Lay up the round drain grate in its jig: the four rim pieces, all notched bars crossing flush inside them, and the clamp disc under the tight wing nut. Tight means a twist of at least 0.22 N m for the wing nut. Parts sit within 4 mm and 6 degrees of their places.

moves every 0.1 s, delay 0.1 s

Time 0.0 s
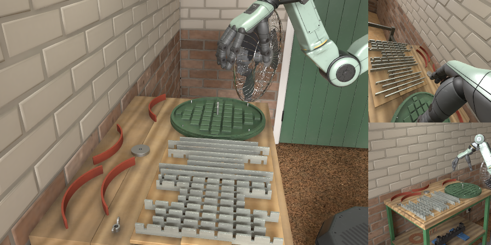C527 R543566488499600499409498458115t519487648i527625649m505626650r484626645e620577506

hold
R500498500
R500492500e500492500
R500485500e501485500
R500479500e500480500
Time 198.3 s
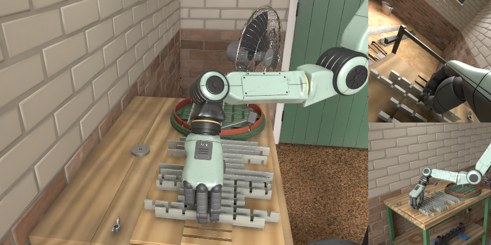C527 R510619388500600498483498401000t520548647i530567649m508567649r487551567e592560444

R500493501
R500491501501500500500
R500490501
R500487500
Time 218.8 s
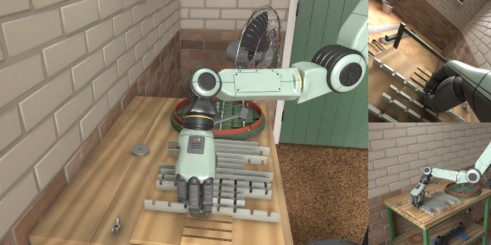C527 R506620395500600499483499401000t519549647i531567649m507567649r487549573e590559446

hold
Ri497487495r500501497
hold
hold
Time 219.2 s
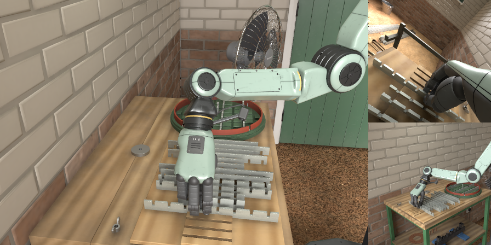C527 R506620395500600499483499401000t519549647i531567649m507567649r487550569e590559446

R500499500r500501499
R500498500
R500496501
R500493501
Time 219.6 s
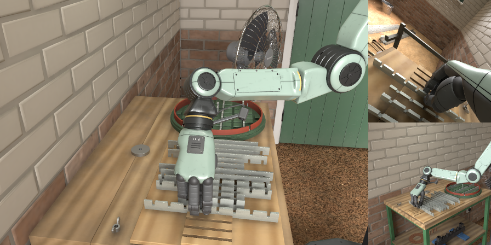C527 R506619395500600499483499401000t519549647i530567649m507567649r487551568e590559446

R500491501
R500489500
R501488501
R501486502
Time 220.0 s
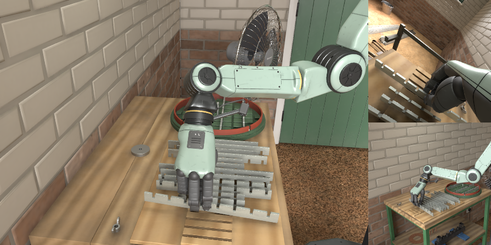C527 R506617395500600499483499401000t519549647i530567649m507567649r487551567e590559446

R501481507500501500500
R501476513500503500500
R504478526499508498500
R506484539499513498500
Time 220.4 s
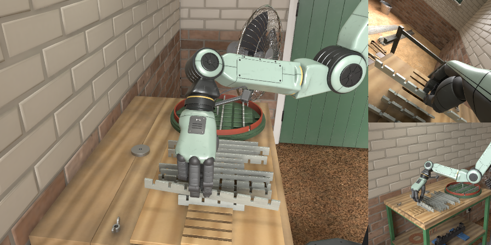C527 R507610397499600499482498402000t519549647i530567649m507567649r487551567e592560448

R506489545499516498500
R506491545499517498500
R506494544499517498500
R505496542499517498500
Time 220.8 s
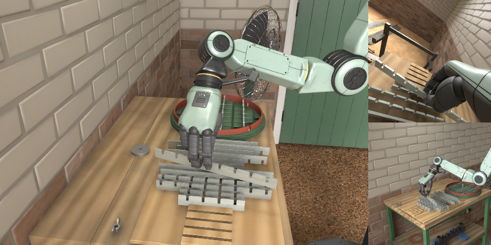C527 R509602416501600496459497409000t519549647i530567649m507567649r487551567e600565455

R506496540499517498500
R506496540499517498500
R506498540499516498500i497486494
R506499540500516499500
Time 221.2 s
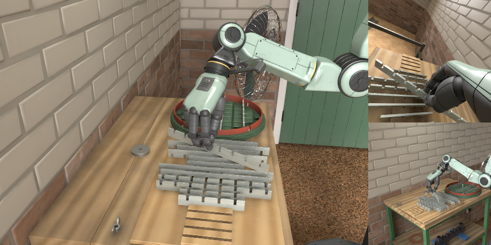C527 R512601434502600493437496423000t519549647i530567649m507567649r487551567e609568460

R506499541500517500500
R507499543500517500500
R506499545500517500500
R505500546500517500500
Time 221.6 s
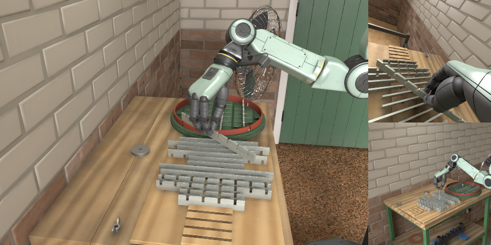C527 R515601450501600492421495439000t519549647i529567649m507567649r487551567e617570463

R505500546500517500500
R505500545500517500500
R505500545501517500500
R505501546501517500500
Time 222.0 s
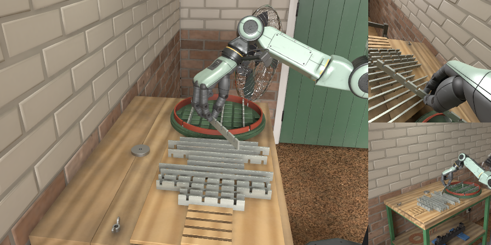C527 R518601473498600491407495464000t519549647i529567649m507566649r487551567e622571465

R505501547501516500500
R506500548501516500500
R506500548500516500500
R506501547501515500500t502524489i499485494
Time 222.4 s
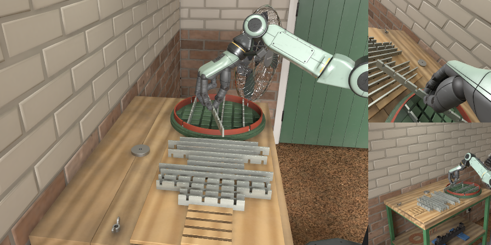C527 R520601494495600492401494489000t519549647i529567649m507566649r487551567e624571467

R505501545501513500500
R504501544501511500500
R504504541501508500500
R504507535501506500500
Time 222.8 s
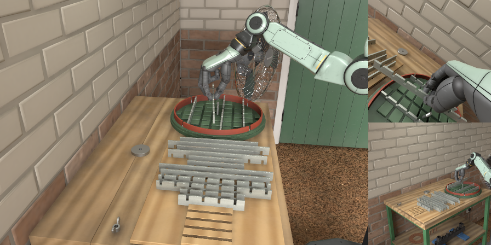C527 R523602514494600493401494509000t519549647i531567649m507567649r487551567e622571471

R504511523501504500500
R503513512501502500500
R501512503
R500509499
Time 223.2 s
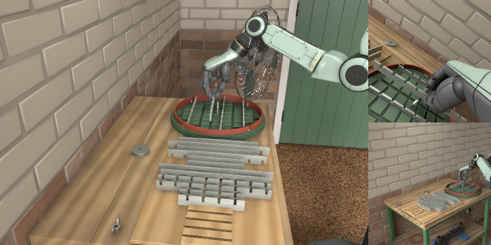C527 R524607526493600494401494516000t519549647i531566649m507567649r487551567e622570474

R500505499
hold
hold
hold
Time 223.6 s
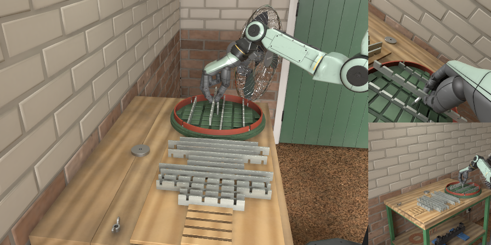C527 R524610526493600494401494516000t519549647i531566649m507567649r487551567e622570474

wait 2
R499500499500500501500
R499501499
R500502499500500501500
R501501499
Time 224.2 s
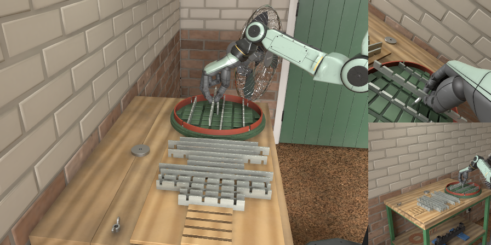C527 R524610525493600494401494516000t519549647i531566649m507567649r487551567e622570473

R501501499500500502500
R500501499
R500501499i496485493
R499500500500500501500
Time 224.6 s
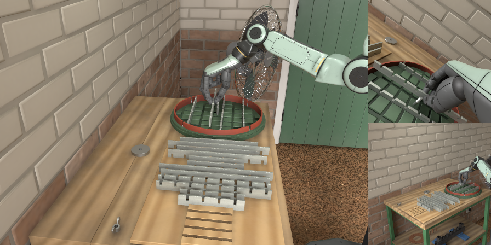C527 R524611525491599495402492516000t519549647i531566649m507567649r487551567e623571473

R499500500
R500500500
R500500500
hold
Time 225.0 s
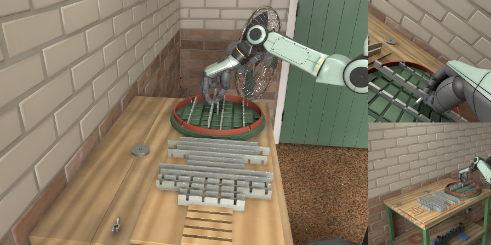C527 R524612525490599495402491516000t519549647i530567649m507566649r487551567e624571472

hold
hold
hold
hold
R501499500
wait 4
R500500500500499501500
hold
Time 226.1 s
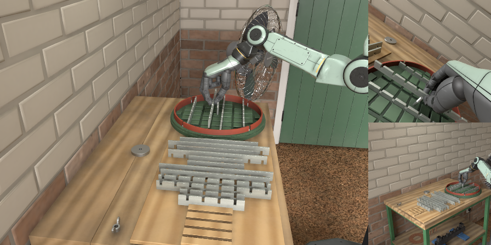C527 R524612525490599495402491516000t519549647i530567649m507566649r487551567e624571472

R500502499
R499503499
R499503500
R500502500
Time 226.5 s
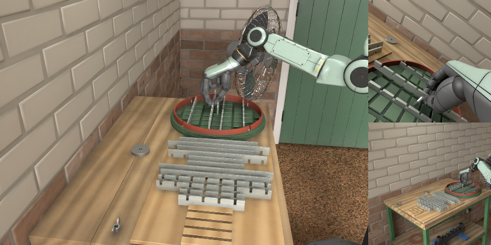C527 R524613525489599495402490515000t519549647i530567649m507566649r487551567e624571472

R500502500
R500503500
R500502500
R501502500
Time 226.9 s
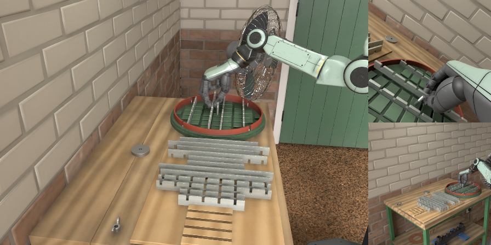C527 R523615525489599495402490515000t519549647i530567649m507566649r487551567e624571472

hold
R501501500
hold
hold
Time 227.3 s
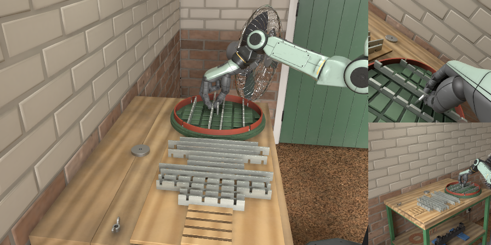C527 R524616525489599495402490515000t519549647i530567649m507566649r487551567e624571472

R500500500
hold
hold
hold
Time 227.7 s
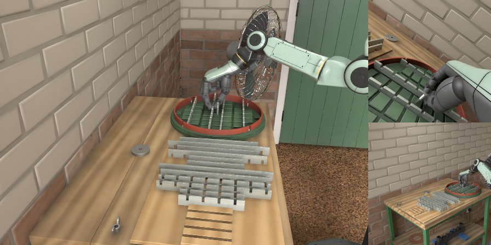C527 R524616525489599495402490515000t519549647i530567649m507566649r487551567e624571472

hold
R500500500
R499501500
R499502500
R500502500
R500502500
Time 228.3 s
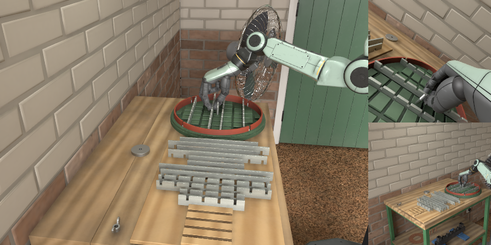C527 R523617525489599495402490515000t519549647i530566649m507566649r487551567e624571472

R500503500
R499502500
R499501500
R499501500
